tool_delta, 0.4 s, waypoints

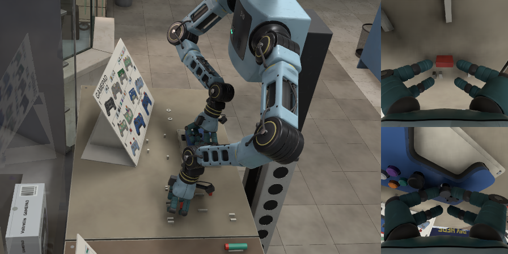R 148 1033 1324, -27 94 -21, 62 0 -79, 14, tips 19 -14 109, 19 16 108, -19 12 107, -19 -10 107. L 79 1065 1043, -21 98 0, 0 0 -100, 36, tips 19 26 110, 19 -26 110, -19 -26 110, -19 26 110. Base. Camera 1069, 7 58 81, 99 -12 0

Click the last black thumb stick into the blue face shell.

R500500501500500500507t500496500i500505500m500504500r500496500 L500500500500500500487t500492498i500508499m500509499r500492498
